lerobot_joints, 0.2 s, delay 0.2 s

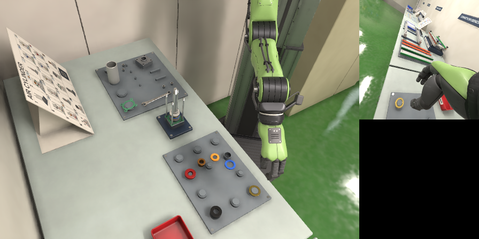R joints 28 -8 73 -65 -11, 638 -71 177, 0 0 -100, 98 22 0, 48, tips 15 15 124, 24 78 126, 6 79 125, -10 40 66. Torso joints 940. Base. Camera 1102 -274 881, -63 -8 -77, -16 99 3
{"j1.pos": 28.3, "j2.pos": -7.8, "j3.pos": 73.3, "j4.pos": -65.3, "j5.pos": -11.2, "grip.pos": 50, "thumb_x.pos": 15.0, "thumb_y.pos": 15.3, "thumb_z.pos": 124.5, "index_x.pos": 23.5, "index_y.pos": 78.4, "index_z.pos": 125.5, "middle_x.pos": 6.5, "middle_y.pos": 78.8, "middle_z.pos": 125.5, "ring_x.pos": -9.9, "ring_y.pos": 39.8, "ring_z.pos": 66.3, "t1.pos": 939.6, "forward.pos": 0.0, "left.pos": 0.0, "turn_left.pos": 0.0}

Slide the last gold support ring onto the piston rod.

{"j1.pos": 28.4, "j2.pos": -7.7, "j3.pos": 73.2, "j4.pos": -65.2, "j5.pos": -11.1, "grip.pos": 50, "thumb_x.pos": 15.0, "thumb_y.pos": 16.1, "thumb_z.pos": 124.4, "index_x.pos": 23.5, "index_y.pos": 78.7, "index_z.pos": 125.5, "middle_x.pos": 6.5, "middle_y.pos": 78.8, "middle_z.pos": 125.5, "ring_x.pos": -9.9, "ring_y.pos": 39.8, "ring_z.pos": 66.4, "t1.pos": 905.3, "forward.pos": 0.0, "left.pos": 0.0, "turn_left.pos": 0.0}
